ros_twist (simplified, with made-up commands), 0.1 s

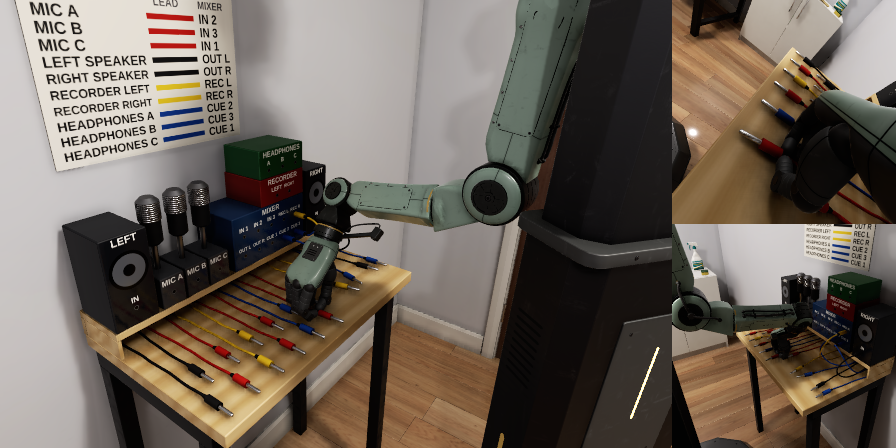R 290 294 -3, 0 0 -100, -63 78 0, 0, tips 22 45 128, 25 67 130, 8 52 88, -14 48 79. Base. Camera -464 469 539, 88 -25 -39, -27 -96 2

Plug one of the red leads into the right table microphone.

twist: {linear: {x: 0.000, y: 0.000, z: 0.000}, angular: {x: 0.00, y: 0.00, z: 0.00}}
gripper: {position: 0.000}
thumb: {thumb_x: 0.000, thumb_y: 0.000, thumb_z: 0.000}
index: {index_x: 0.000, index_y: 0.000, index_z: 0.000}
middle: {middle_x: 0.000, middle_y: 0.005, middle_z: -0.009}
ring: {ring_x: 0.000, ring_y: 0.000, ring_z: -0.009}
cmd_vel: {linear: {x: 0.000, y: 0.000}, angular: {z: 0.00}}
